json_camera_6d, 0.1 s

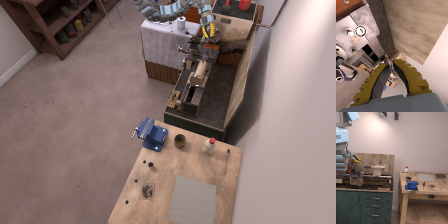R 299 -532 1268, 25 95 18, 76 -7 -65, 8. Base. Camera 1117, 0 -52 -86
{"arm": {"position": [0.299, -0.532, 1.268], "rotation": [0.604, -0.299, 0.739, 0.758, -0.071, -0.648], "gripper": 0.008}, "base": [0.000, 0.000, 0.000]}

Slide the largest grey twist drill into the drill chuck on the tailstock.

{"arm": {"position": [0.315, -0.534, 1.298], "rotation": [0.598, -0.311, 0.739, 0.760, -0.075, -0.646], "gripper": 0.007}, "base": [0.000, 0.000, 0.000]}
